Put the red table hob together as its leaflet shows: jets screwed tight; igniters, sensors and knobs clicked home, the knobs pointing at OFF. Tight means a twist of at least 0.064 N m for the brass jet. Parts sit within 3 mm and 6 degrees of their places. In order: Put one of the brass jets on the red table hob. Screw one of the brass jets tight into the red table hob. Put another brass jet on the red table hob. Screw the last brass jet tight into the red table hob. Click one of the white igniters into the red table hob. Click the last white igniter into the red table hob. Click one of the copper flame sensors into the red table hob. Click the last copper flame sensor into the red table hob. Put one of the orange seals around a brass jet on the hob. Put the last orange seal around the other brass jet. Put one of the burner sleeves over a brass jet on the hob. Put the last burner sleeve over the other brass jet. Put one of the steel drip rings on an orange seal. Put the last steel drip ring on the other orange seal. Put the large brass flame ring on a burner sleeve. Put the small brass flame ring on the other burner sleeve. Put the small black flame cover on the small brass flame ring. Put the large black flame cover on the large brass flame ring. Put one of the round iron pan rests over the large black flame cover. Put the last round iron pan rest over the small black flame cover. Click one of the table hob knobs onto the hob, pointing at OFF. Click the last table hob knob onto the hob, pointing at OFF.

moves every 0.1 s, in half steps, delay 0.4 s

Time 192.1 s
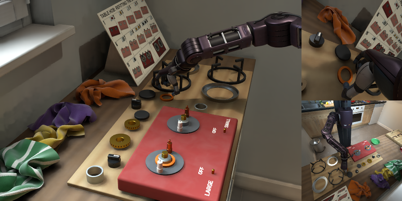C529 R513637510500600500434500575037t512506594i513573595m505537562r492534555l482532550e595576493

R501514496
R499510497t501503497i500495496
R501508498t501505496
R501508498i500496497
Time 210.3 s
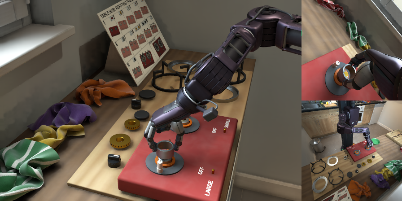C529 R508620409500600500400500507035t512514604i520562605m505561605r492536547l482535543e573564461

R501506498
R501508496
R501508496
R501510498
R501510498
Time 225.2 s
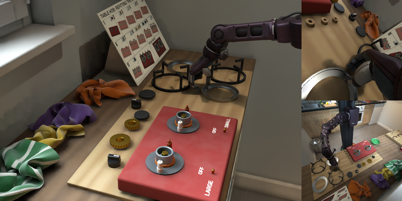C529 R545638519523597499403523507019t513523604i520555605m505555605r492534555l482533550e609573482

hold
Ri501501501
Rt500504500i501497500m500495500
hold
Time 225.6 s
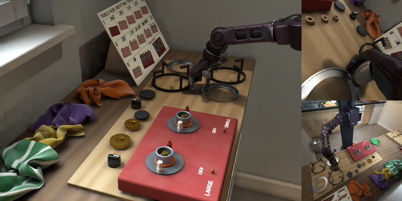C529 R545639519522597499403522507019t513523604i519554605m505555605r492534555l482533550e609574481

Rt500504500i500496500m500495500
Rt500504501i500497501m500495500
Ri500497501m500495500
Rt500504500i500496500m500495500
Rt500506500i500495500m500495500
Rt500506500i500495500
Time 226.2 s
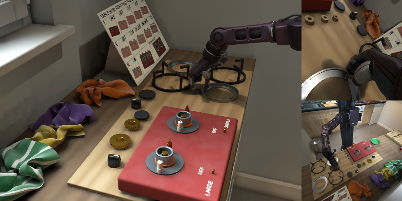C529 R545640519522597499403522507011t513527604i520551605m505550605r492534555l482533550e609574481

R501500496t500502499m500499499
Rt501510496i499498498m500495497r500500499l500500499
Rt502519491i498494496m499491494r500500497l501500498
Rt503526487i497491495m499488493
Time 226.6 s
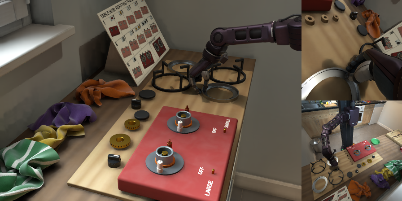C529 R545640519522597499403522507002t513531605i520546605m505544606r492534555l482533550e609574481

Rt503524488l501500498
Rt503523489r500500498l501500498
Ri499490495r500500498
Ri499489495r500500498l500500498
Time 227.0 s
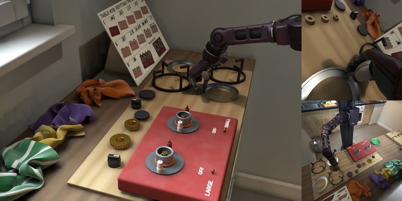C529 R545640519523597499403523507000t513533604i520544605m505543605r492534554l482533549e609574481

R501498498
R501494498i497490496r500500498l500500498
R499488497
R499480497
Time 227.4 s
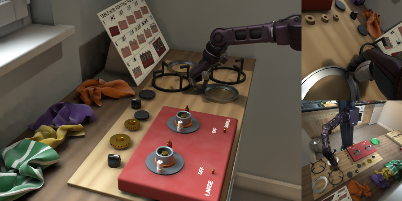C529 R545640519523597499403523507000t513534604i519544605m504543605r492534551l483533547e609574481

R497474491t502523489r499501498l500501499
R495468484
R488466471
R480464456
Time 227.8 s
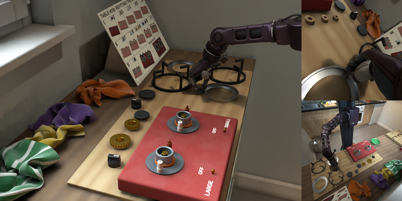C529 R545639519523597499403523507000t513534604i520544605m504543605r492534549l483533545e609574481

R473462441e507476504
R468460431
R464458421
R462454416
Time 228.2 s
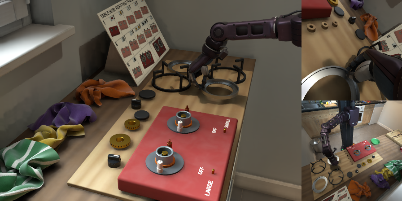C529 R544634517523597499403523507000t513534604i519544605m504543605r491534548l482534544e611572482

R462454416t501522489i498489495m500489494r500501499l500501499
R462454416
R462456414
R462456414
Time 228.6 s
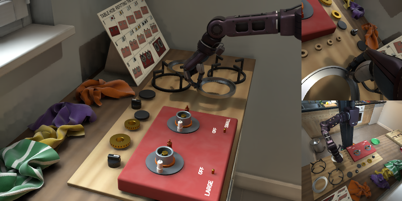C529 R537627504523597499403523507000t513534604i519544605m504543605r491534548l482534544e612567482

R463460419e466478489
R464464421e464474487
R463474419499500497500
R464486417
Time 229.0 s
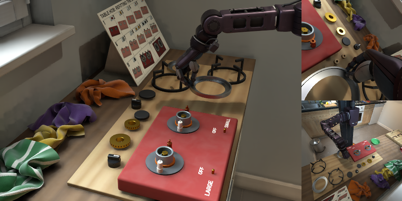C529 R529618488522597499403522507000t513533604i520543605m503542605r491535547l482535543e608564481

R461494412
R462498410
R458498407
R458498409
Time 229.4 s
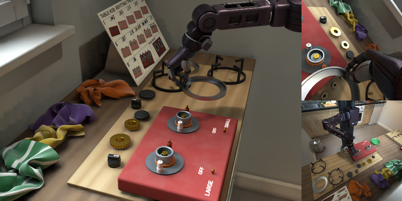C529 R522611473523597499403523507000t513533604i521543605m503542604r491535547l482535543e601560479

R458500409e441490462
R458500409e442490458
R458500409e441492454
R458500409e442498450
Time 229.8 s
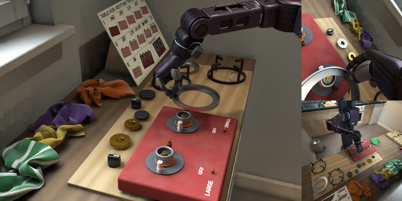C529 R514611455524597499403524507000t513533604i521543605m503542604r491535547l482535543e590559474

R460500409e440494443
R459500411
R462500414500500500500
R466504422
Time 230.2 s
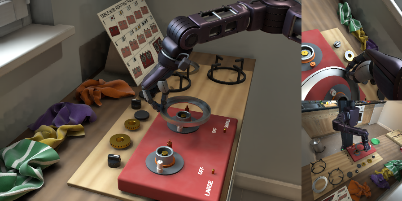C529 R505611438524597499403524507000t513533604i521543605m503542604r491535547l482535543e578557466

R474510437
R482516452t501523489i496489494r500501500
R491520468
R495520482
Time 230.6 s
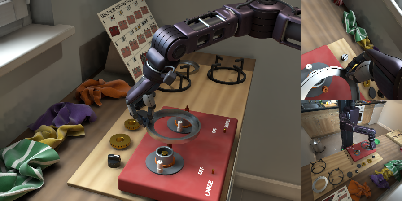C529 R496611421524597498403524507000t513533604i521543605m503542604r491535547l482535543e567556454

hold
hold
hold
R503502503499500497500
